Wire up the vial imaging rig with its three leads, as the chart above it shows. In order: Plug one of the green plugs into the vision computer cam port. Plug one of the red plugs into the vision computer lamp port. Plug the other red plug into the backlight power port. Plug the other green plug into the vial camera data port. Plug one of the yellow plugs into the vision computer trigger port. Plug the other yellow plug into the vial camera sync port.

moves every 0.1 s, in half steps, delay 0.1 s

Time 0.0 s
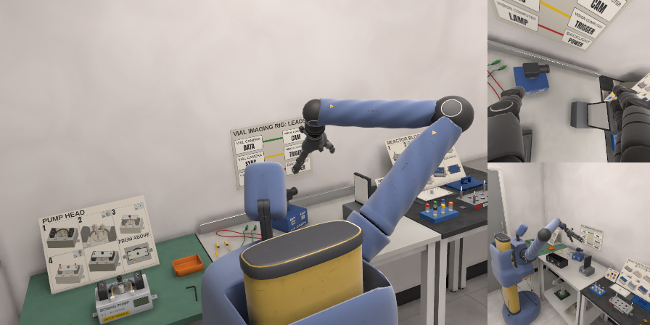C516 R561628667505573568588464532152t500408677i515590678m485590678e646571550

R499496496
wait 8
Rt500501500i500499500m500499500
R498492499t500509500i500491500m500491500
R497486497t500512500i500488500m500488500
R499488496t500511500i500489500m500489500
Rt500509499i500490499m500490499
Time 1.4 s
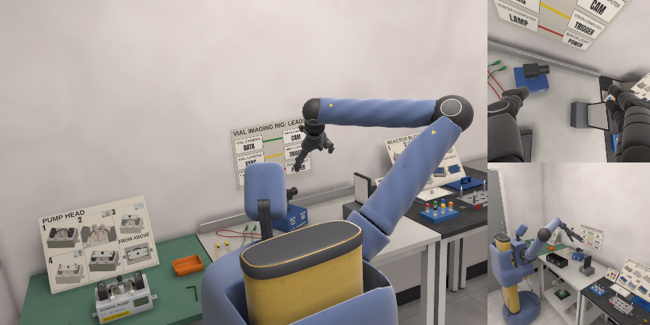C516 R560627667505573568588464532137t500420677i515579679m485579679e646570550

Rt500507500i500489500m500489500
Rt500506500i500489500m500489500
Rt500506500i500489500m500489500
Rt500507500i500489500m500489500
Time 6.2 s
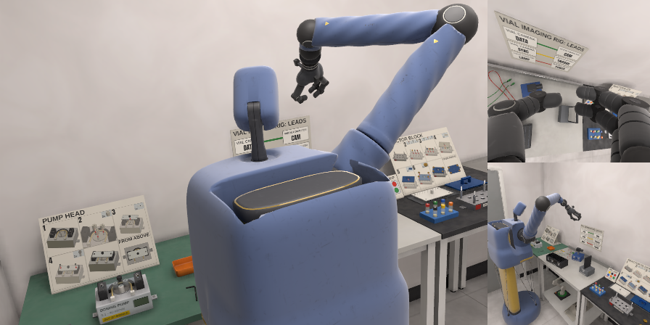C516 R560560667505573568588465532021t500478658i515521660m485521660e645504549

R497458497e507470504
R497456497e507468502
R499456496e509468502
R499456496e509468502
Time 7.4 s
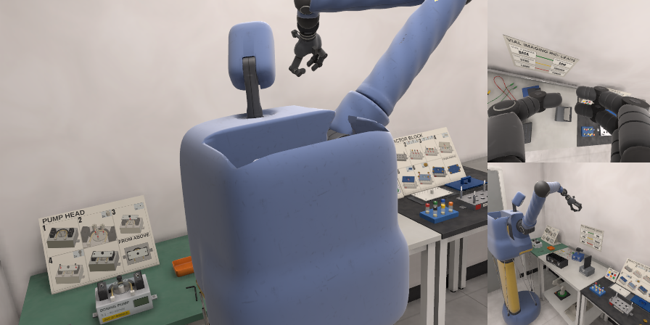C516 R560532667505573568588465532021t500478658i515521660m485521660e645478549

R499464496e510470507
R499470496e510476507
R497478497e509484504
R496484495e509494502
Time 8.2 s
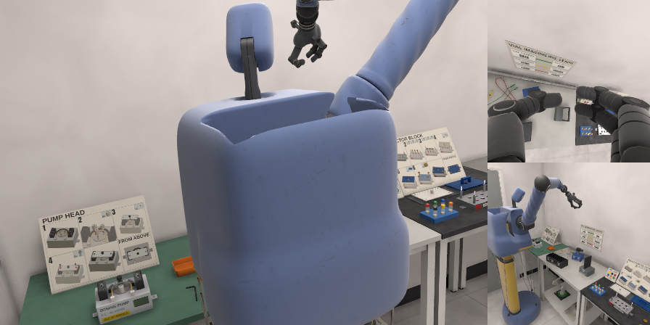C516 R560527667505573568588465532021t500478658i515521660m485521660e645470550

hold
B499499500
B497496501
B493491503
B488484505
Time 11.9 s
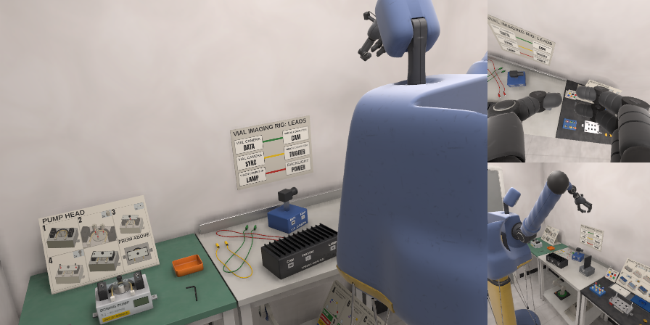C516 R626529663491575566589476539021t500478658i515521660m485521660e731475558

R573552550480542547500e560572512
R566562549479546550500e561586524
R557572546477548550500
R551580546475548549500
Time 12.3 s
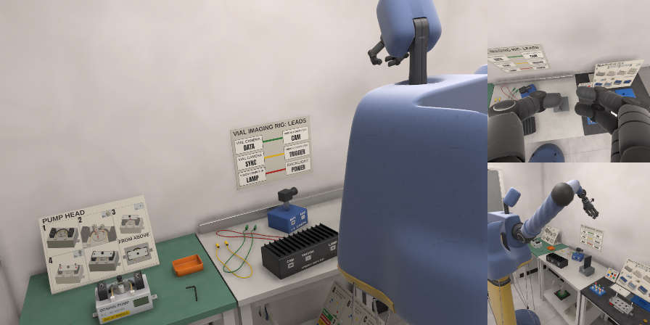C516 R643544676481580556598520504021t500478658i515521660m485521660e744493563

R544590545472546548500
R536596544472546546500
R520584534475538536500e530618554
R507570525479530527500e517602551
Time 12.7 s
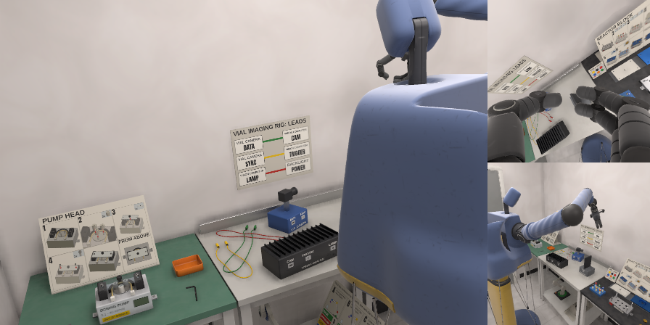C516 R650562685471583548584546471021t500478658i515521660m485521660e753518574

R499562519480526523500e512586540
R494574523476530526500e507584540
R489594528470536532500e504594543
R480610531464540533500
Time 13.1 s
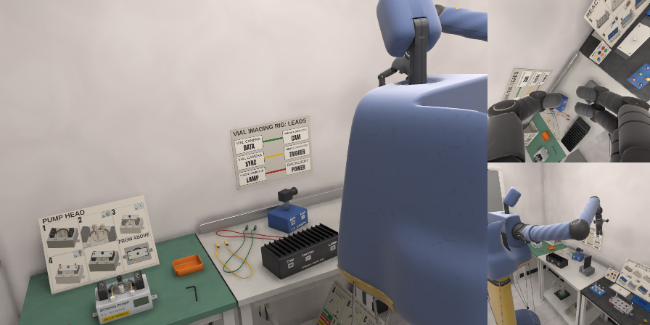C516 R649581691462584538561554441021t500478658i515521660m485521660e754537583

R469618530462540534500
R457614525463536530500
R446608516464534525500
R435604513463532523500
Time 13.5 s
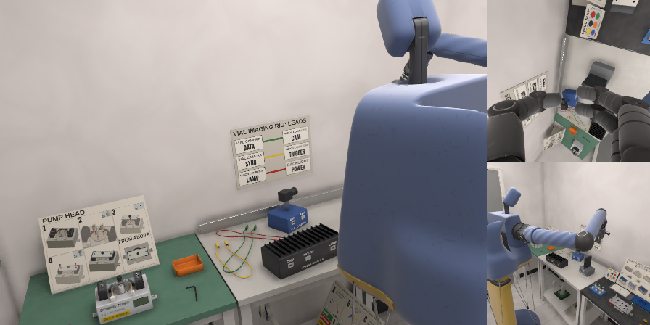C516 R642604697453584527533545417021t500478658i515521660m485521660e751556594

R430600510462530519500
R428590504463528517500
R425572501467526514500
R427550498470524511500e441594555
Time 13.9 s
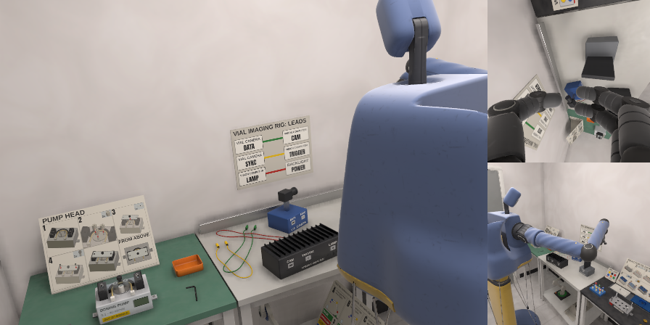C516 R627625699445582515508522403021t500478658i515521660m485521660e741581607

R419530492469522507500e426592561
R414510490468522505500e420574563
R409500489466520506500e425546557
R413498488470518505500e437518549
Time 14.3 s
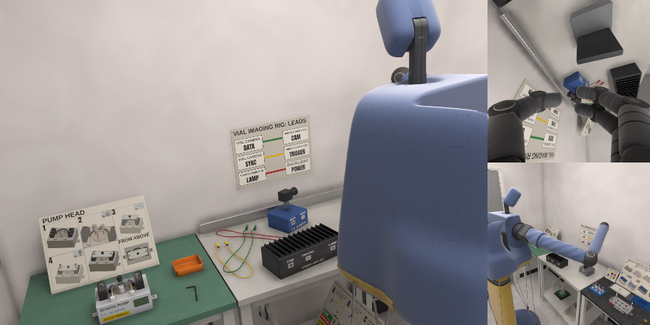C516 R608631697442581503488495401021t500478658i515521660m485521660e726596619

R416496485471518502500e444498545
R418496482473516500500e446494543
R410494478473516500500e442492544
R401498475470518498500e434492546
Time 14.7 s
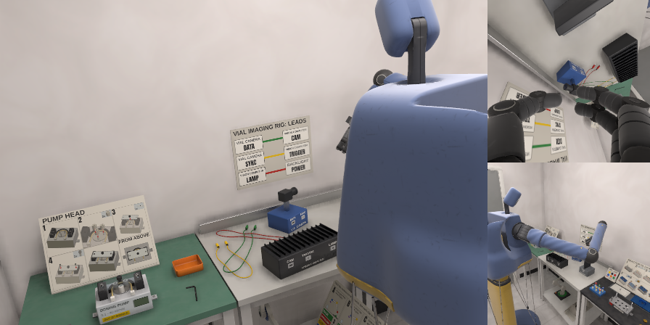C516 R589631694441580493476474406021t500478658i515521660m485521660e713595629

R391496469467520495500e425490549
R384496465467520493500e415486552
R380496460468520491500e411480551
R379496456469520488500e406478548
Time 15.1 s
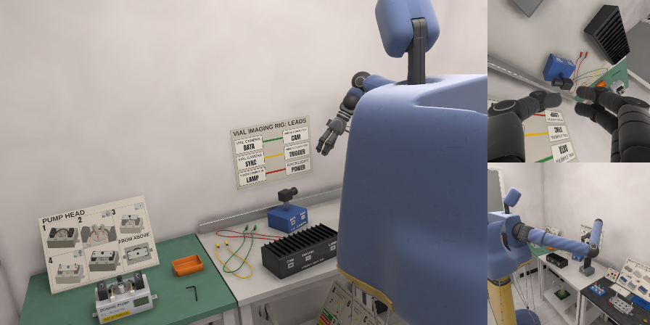C516 R568631688443580483463456418021t500478658i515521660m485521660e696591640

R380496454471520486500e401478546
R379496450472520483500e396472543
R380496447473522479500e391460540
R382496447476522476500e382450539
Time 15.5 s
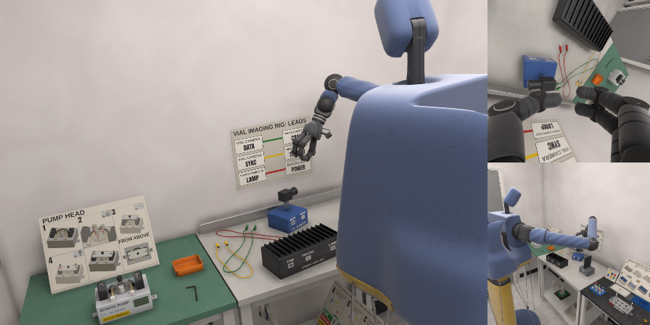C516 R542631679449582473446446436021t500478658i515521660m485521660e673585649

R389512447480522475500e388448531
R398538451484522473500e395438524
R408562456488522474500e403432518
R413576459492524473500e398432513
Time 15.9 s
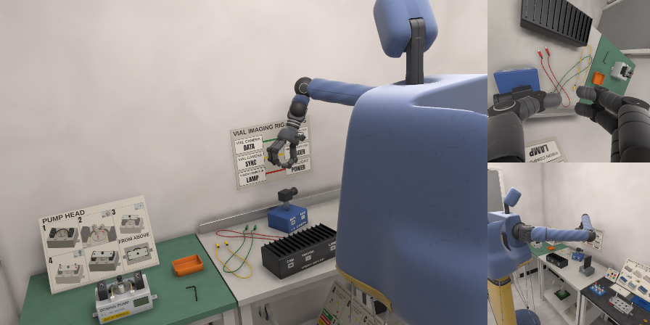C516 R517639667463587468424452456021t500478658i515521660m485521660e650571655

R419586465496526472500e389446505
R418592470499528469500e373456501
R425598478506530469500e369490494
R426596488510532470500e368516489
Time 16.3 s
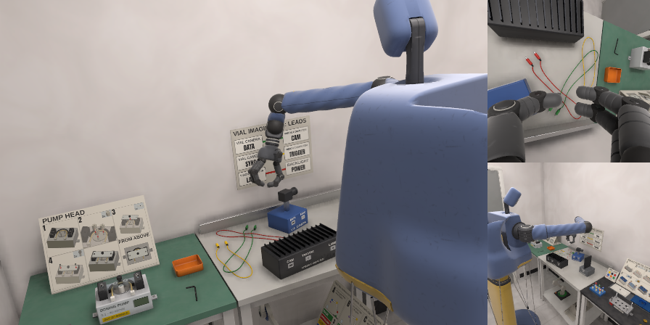C516 R502657662476592471410467472021t500478658i515521660m485521660e623562655

R432604495514534469500e361524482
R435606504520536469500e355516474
R442590515524534476500e372514467
R455582517526530482500
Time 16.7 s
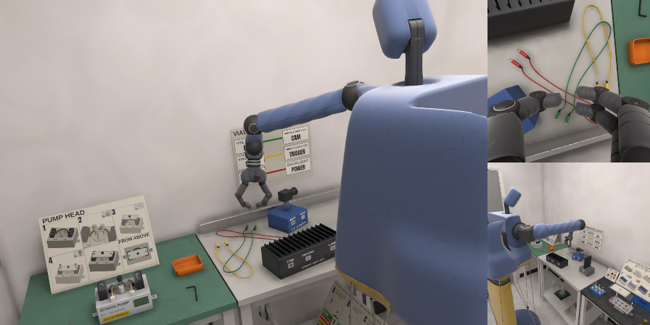C516 R488679663492598484401491494021t500478658i515521660m485521660e594565649

R468562520523524487500
R478550517518518491500
R484528511513512494500
R494512502
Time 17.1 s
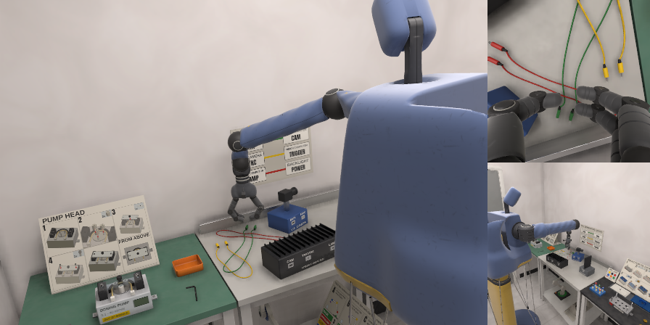C516 R481692668500600498401500510021t500478658i515521660m485521660e581570644

R499502496
hold
hold
hold
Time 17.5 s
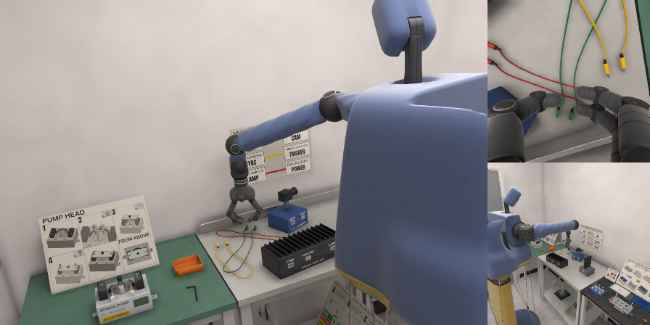C516 R481692668500600500401500511021t500478658i515521660m485521660e581571644

hold
R499500498
hold
R501498496
R501496496
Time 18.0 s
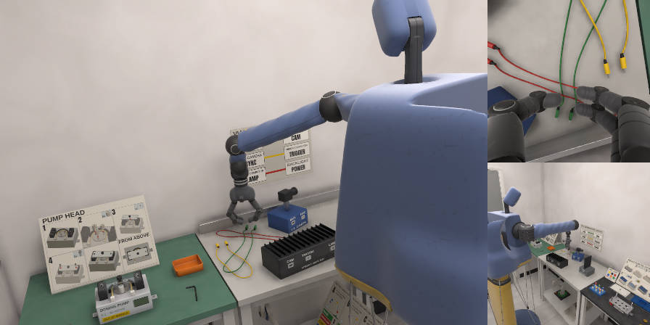C516 R481693668500600500401500511021t500478658i515521660m485521660e581571644

hold
R501500496
R504512486
R510528476
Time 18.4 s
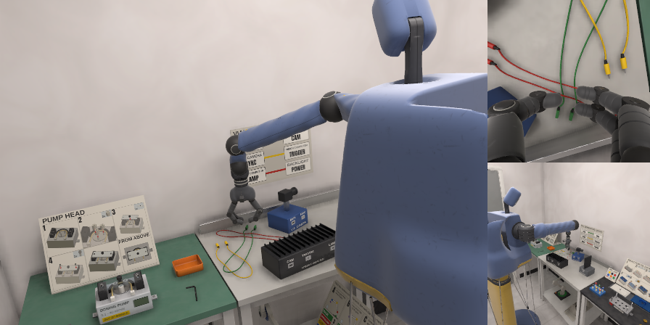C516 R482695667500600500401500511021t500478658i515521660m485521660e582572644

R515546466
R518554463
R519552465e511530501
R514542475
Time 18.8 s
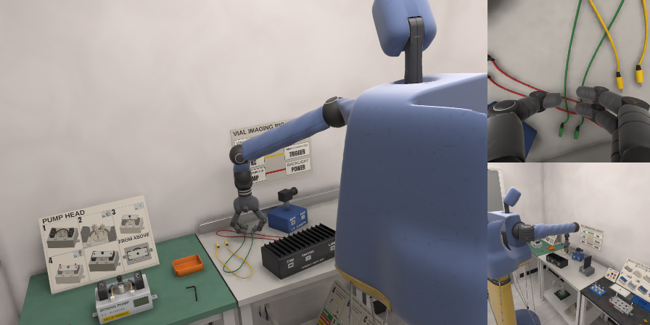C516 R485705661500600500401500511021t500478658i515521660m485521660e584578645

R508532483
R501526489
R500524494
R499522496
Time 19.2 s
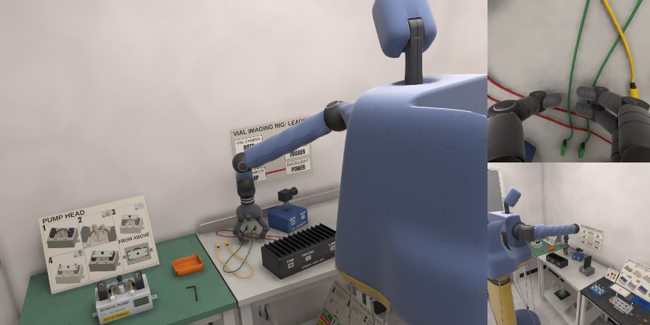C516 R486713659500600500401500511021t500478658i515521660m485521660e584582645

hold
Rt500501501i500500501m500500501
R502502499t500505501i500496501m500496501
hold
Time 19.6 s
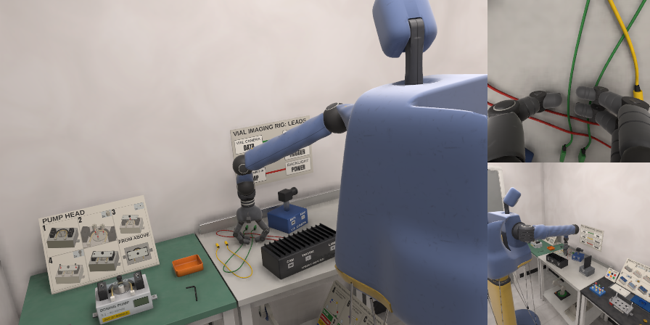C516 R486713659500600500401500511019t500479658i515520660m485520660e584583645

Ri500495500m500495500
Rt500503500i500495500m500495500
Rt500503500i500495500m500495500
Rm500496500
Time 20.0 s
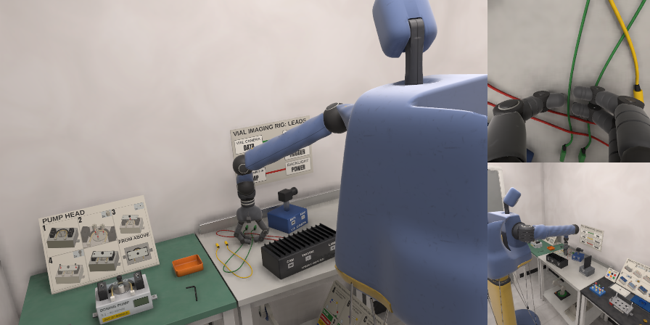C516 R486713659500600500401500511006t500484658i515513659m485513659e584583645

Rt500503501i500496501m500496501
Rt500503501i500496501m500496501
Rt500503501i500496501m500496501
Rt500504500i500496500m500495500
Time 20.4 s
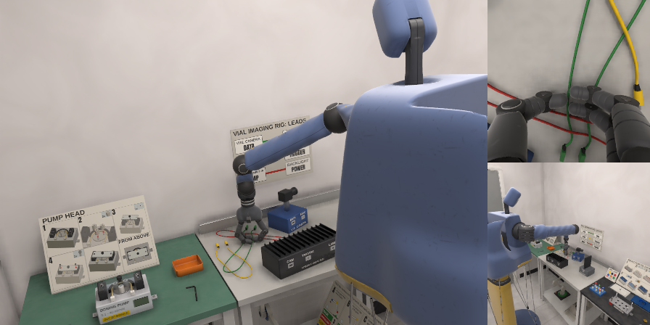C516 R486713659500600500401500511000t500487658i515509660m485509660e584583645

Rt500504500i500495500m500495500
Rt500504500i500495500m500495500
Rt500504500i500495500m500495500
Rt500502499i500499499m500498499
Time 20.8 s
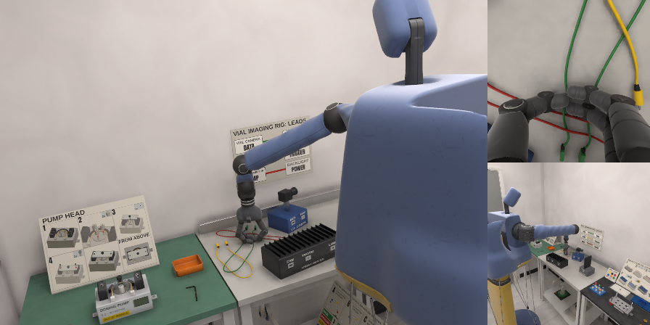C516 R486713659500600500401500511000t500489659i515506660m485506661e584583645

Rt500506496i500496497m500495497
Rt500509494i500493495m500493495
Rt500510494m500492496
Rt500509495
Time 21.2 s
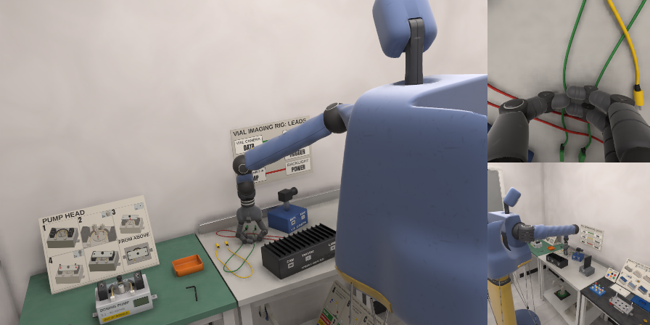C516 R486713659500600500401500511000t500490658i515505659m485505659e584583645

hold
hold
hold
R501484498
R501464496
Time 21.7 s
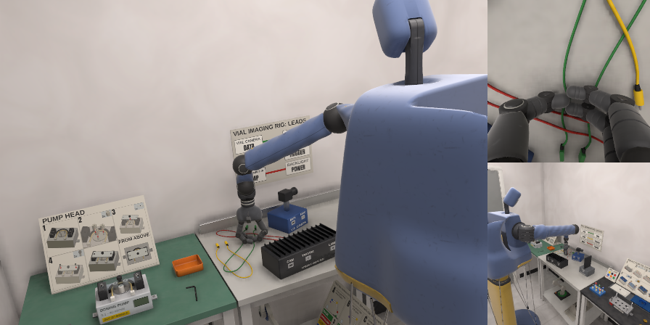C516 R486711659500600500401500511000t500490659i515505660m485505660e584582645

R501448496500502500500
R500440494500504500500
R504438491500508500500e507468504
R505436490500512500500e512466505
